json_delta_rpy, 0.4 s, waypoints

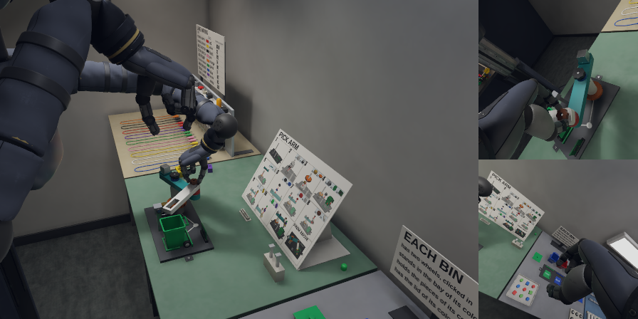R 420 -301 557, 0 0 -100, 98 19 0, 23, tips 14 21 124, 15 74 125, 6 43 74, -10 40 66, -21 39 59. L 473 130 192, 0 1 -100, 96 -28 0, 9, tips 16 -30 124, 15 -63 125, 7 -45 62, -10 -43 56, -22 -42 51. Base. Camera 426 -872 788, 17 87 -47, 98 -18 1

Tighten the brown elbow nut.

{"right": {"position": {"x": 0.0, "y": 0.5, "z": 0.2}, "thumb": {"thumb_x": 0.1, "thumb_y": -0.1, "thumb_z": 0.0}, "index": {"index_x": 0.0, "index_y": -0.3, "index_z": 0.0}, "middle": {"middle_x": -0.1, "middle_y": 0.4, "middle_z": -0.6}, "ring": {"ring_x": -0.1, "ring_y": 0.0, "ring_z": 0.0}, "little": {"little_x": 0.3, "little_y": -0.1, "little_z": 0.0}}, "left": {"position": {"x": 0.3, "y": -0.1, "z": -0.2}, "rotation": {"roll": 0.1, "pitch": -0.2, "yaw": 0.1}, "thumb": {"thumb_x": 0.2, "thumb_y": 1.4, "thumb_z": 0.1}, "index": {"index_x": 0.0, "index_y": -1.8, "index_z": 0.2}, "middle": {"middle_x": -0.1, "middle_y": -0.1, "middle_z": 0.5}, "ring": {"ring_x": -0.1, "ring_y": 0.3, "ring_z": 0.0}, "little": {"little_x": 0.6, "little_y": 0.8, "little_z": 0.6}}, "base": {"forward": 0.2, "left": 0.0, "turn_left": 0.0}}
